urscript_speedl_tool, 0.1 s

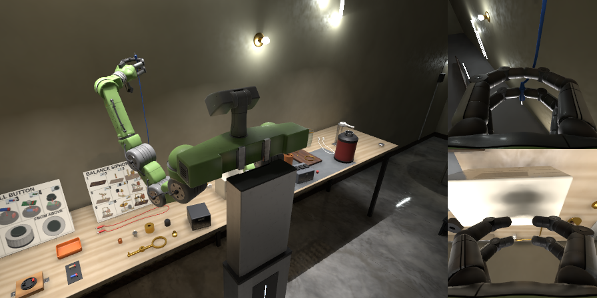R 43 870 1512, -14 97 22, -84 0 -54, 30, tips 18 -23 130, 18 22 130, -18 22 130, -18 -22 130. L -399 214 1327, 30 -26 92, -95 0 31, 0, tips 19 6 129, 18 -3 130, -18 -10 129, -18 10 129. Base. Camera 1085, 0 45 89, 100 1 0

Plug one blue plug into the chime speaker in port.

speedl(in_tool([0.000, 0.000, 0.000, 0.00, 0.00, 0.00]), a=5) # right
rq_move(196) # right
set_thumb([0.000, 0.000, 0.000]) # right
set_index([0.000, 0.000, 0.000]) # right
set_middle([0.000, 0.000, 0.000]) # right
set_ring([0.000, 0.000, 0.000]) # right
speedl(in_tool([0.008, -0.030, 0.000, 0.17, 0.00, -0.05]), a=5) # left
rq_move(254) # left
set_thumb([0.000, 0.000, 0.000]) # left
set_index([0.000, 0.000, 0.000]) # left
set_middle([0.000, 0.000, 0.000]) # left
set_ring([0.000, 0.000, 0.000]) # left
set_base([0.000, 0.000, 0.00])
